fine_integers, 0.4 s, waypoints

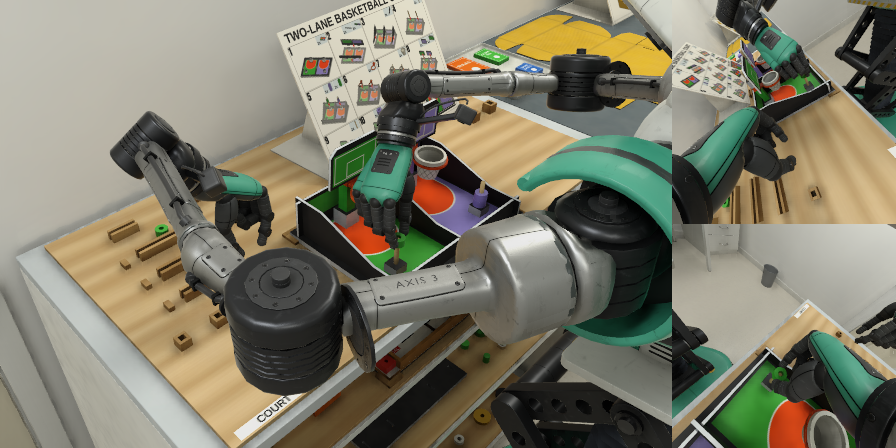R 366 113 94, -18 -6 -98, -26 96 -1, 10, tips 15 28 125, 15 63 126, 6 44 73, -10 41 64, -22 39 59. L 470 315 130, -14 0 -99, -3 100 0, 14, tips 15 -27 124, 15 -68 125, 7 -44 74, -10 -41 66, -21 -39 59. Base. Camera -109 700 707, 57 -54 -62, -69 -72 0
36573,11309,9414,3920,-29282,482,1044,1504,2781,12497,1518,6275,12622,610,4375,7312,-960,4088,6445,-2153,3917,5891,46962,31451,13021,526,-30054,17,1362,1482,-2705,12389,1505,-6751,12538,655,-4382,7379,-1019,-4070,6557,-2146,-3874,5907,0,0,0

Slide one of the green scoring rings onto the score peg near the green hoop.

36619,11324,8012,3917,-29281,478,670,1514,3025,12427,1537,6045,12575,669,4392,7192,-959,4087,6450,-2141,3918,5903,46972,31386,13042,521,-30077,-2,1323,1491,-2690,12391,1467,-6705,12533,641,-4320,7321,-1021,-4072,6573,-2124,-3875,5908,-3,-54,-1
